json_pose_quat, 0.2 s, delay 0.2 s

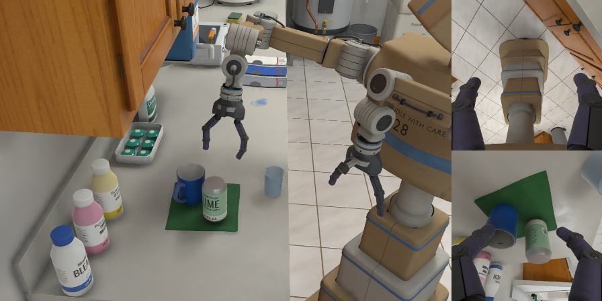R 433 -382 1061, 30 15 -94, -43 90 0, 87, tips 0 -53 147, 0 50 147. L 282 -36 1044, 0 0 -100, 0 -100 0, 126, tips 0 75 146, 0 -74 147. Camera 1045 391 1777, -51 -63 -59, -78 63 0
{"right": {"position": [0.433, -0.382, 1.061], "rotation": [0.165, -0.216, 0.961, 0.040], "gripper": 0.087, "thumb": [0.000, -0.053, 0.147], "index": [0.000, 0.050, 0.147]}, "left": {"position": [0.282, -0.036, 1.044], "rotation": [0.001, -1.000, 0.000, 0.001], "gripper": 0.126, "thumb": [0.000, 0.075, 0.146], "index": [0.000, -0.074, 0.147]}}

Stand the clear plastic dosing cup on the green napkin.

{"right": {"position": [0.388, -0.343, 1.057], "rotation": [0.101, -0.159, 0.982, 0.020], "gripper": 0.089, "index": [0.000, 0.052, 0.147]}}
